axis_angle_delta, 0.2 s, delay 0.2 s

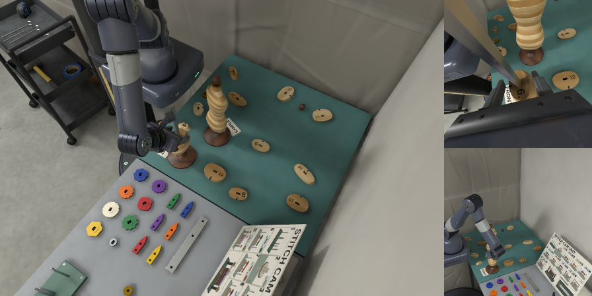R 296 -184 140, -1 71 -71, 100 2 0, 59. Base. Camera 727 -592 986, -28 44 -85, 84 55 1

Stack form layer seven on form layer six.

position: 0.1 -1.0 4.1; rotation: -0.59 -0.05 0.81 4.2
base: 0.0 0.0 0.0
